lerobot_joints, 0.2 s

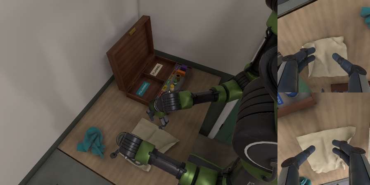R joints -42 -9 103 -30 -72 -121, 378 -10 97, -4 4 -100, -98 21 5, 44, tips 0 -31 146, 12 30 147, -12 30 147. L joints 3 -14 107 22 -63 152, 412 190 95, -10 -8 -99, 92 -38 -6, 44, tips 0 31 145, 12 -30 147, -12 -30 147. Torso joints 791. Base. Camera 190 446 983, 33 -52 -79, -87 -50 -3
{"right_j1.pos": -42.2, "right_j2.pos": -9.1, "right_j3.pos": 103.2, "right_j4.pos": -30.0, "right_j5.pos": -71.8, "right_j6.pos": -121.1, "right_grip.pos": 35, "right_thumb_x.pos": 0.0, "right_thumb_y.pos": -31.1, "right_thumb_z.pos": 145.6, "right_index_x.pos": 11.5, "right_index_y.pos": 30.0, "right_index_z.pos": 146.9, "right_middle_x.pos": -11.5, "right_middle_y.pos": 30.0, "right_middle_z.pos": 146.5, "left_j1.pos": 2.7, "left_j2.pos": -14.3, "left_j3.pos": 107.4, "left_j4.pos": 21.8, "left_j5.pos": -62.5, "left_j6.pos": 152.4, "left_grip.pos": 35, "left_thumb_x.pos": 0.0, "left_thumb_y.pos": 31.2, "left_thumb_z.pos": 145.4, "left_index_x.pos": 11.5, "left_index_y.pos": -29.8, "left_index_z.pos": 146.6, "left_middle_x.pos": -11.5, "left_middle_y.pos": -29.7, "left_middle_z.pos": 146.7, "t1.pos": 791.3, "forward.pos": 0.0, "left.pos": 0.0, "turn_left.pos": 0.0}

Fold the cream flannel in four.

{"right_j1.pos": -36.8, "right_j2.pos": -4.4, "right_j3.pos": 97.2, "right_j4.pos": -26.6, "right_j5.pos": -67.2, "right_j6.pos": -129.7, "right_grip.pos": 35, "right_thumb_x.pos": 0.0, "right_thumb_y.pos": -31.3, "right_thumb_z.pos": 145.5, "right_index_x.pos": 11.5, "right_index_y.pos": 30.1, "right_index_z.pos": 146.8, "right_middle_x.pos": -11.5, "right_middle_y.pos": 30.2, "right_middle_z.pos": 146.4, "left_j1.pos": -2.0, "left_j2.pos": -11.0, "left_j3.pos": 103.5, "left_j4.pos": 14.4, "left_j5.pos": -58.8, "left_j6.pos": 159.6, "left_grip.pos": 35, "left_thumb_x.pos": 0.0, "left_thumb_y.pos": 31.2, "left_thumb_z.pos": 145.3, "left_index_x.pos": 11.5, "left_index_y.pos": -29.6, "left_index_z.pos": 146.5, "left_middle_x.pos": -11.5, "left_middle_y.pos": -29.8, "left_middle_z.pos": 146.6, "t1.pos": 791.3, "forward.pos": 0.0, "left.pos": -0.1, "turn_left.pos": 0.0}
